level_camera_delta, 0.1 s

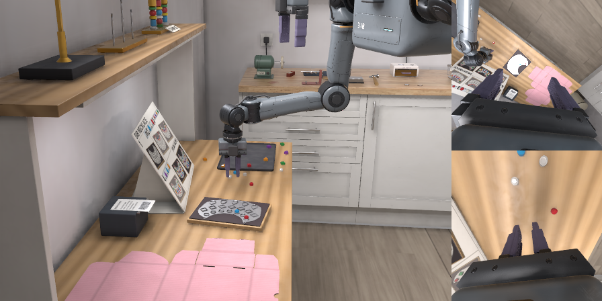R 18 653 1666, 0 100 -1, 100 0 3, 24. L 182 169 1434, 0 100 0, 30 0 -95, 94. Base. Camera 709, 0 32 95, 100 1 0

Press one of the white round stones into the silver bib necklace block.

R491509552501487500500 L500500500 B500500500
